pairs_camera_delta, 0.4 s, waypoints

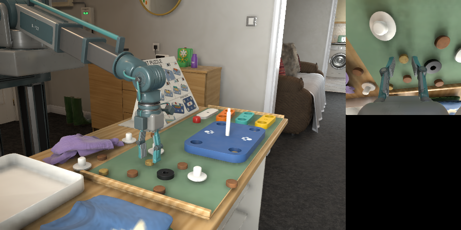R -68 118 884, -2 96 27, 81 17 -57, 42. Camera 389, 1 -96 -27

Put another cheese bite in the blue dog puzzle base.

position x=+0 y=+8 z=+2
